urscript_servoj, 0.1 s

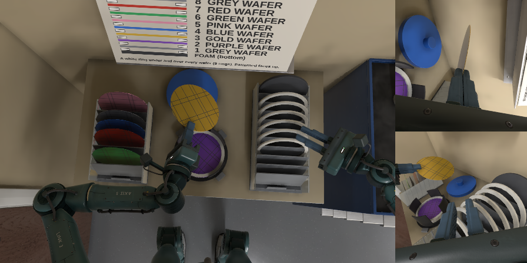R joints 64 80 -82 108 -21 30 -84, 479 -241 1045, 47 82 -32, 85 -52 -7, 16. L joints 51 35 -75 129 -5 -83 -38, 483 62 1037, 91 -16 -38, 28 -42 86, 0. Torso joints 447. Base. Camera 309 29 1957, 17 1 -98, 6 -100 0
servoj([1.1174, 1.3981, -1.4229, 1.8770, -0.3704, 0.5316, -1.4583]) # right
rq_move(218) # right
servoj([0.8939, 0.6046, -1.3033, 2.2584, -0.0896, -1.4499, -0.6669]) # left
rq_move(255) # left
set_torso([0.447])
set_base([0.000, 0.000, 0.0000])

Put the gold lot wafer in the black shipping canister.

servoj([1.1795, 1.3716, -1.4172, 1.6733, -0.5676, 0.9403, -1.5365]) # right
servoj([0.7682, 0.4313, -1.3161, 2.3370, -0.2019, -1.7581, -0.5064]) # left
